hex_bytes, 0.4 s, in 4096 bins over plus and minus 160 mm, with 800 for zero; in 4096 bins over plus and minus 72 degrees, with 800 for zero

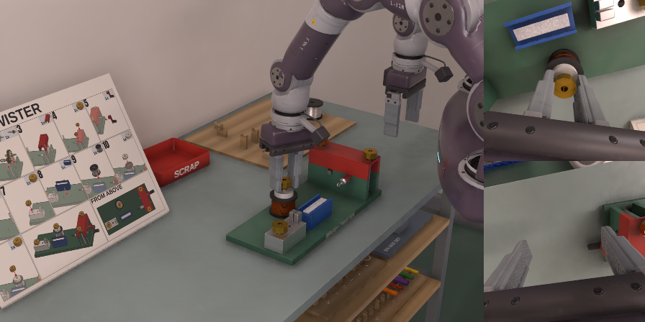R 351 651 1587, 0 100 0, -58 0 -82, 94. L 94 708 1411, -2 100 0, -88 -2 -47, 29. Base. Camera 790, 1 43 90, 100 -2 0

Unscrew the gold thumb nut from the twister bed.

8008008008008008000007FE8008007F580F2ACBC7800800800
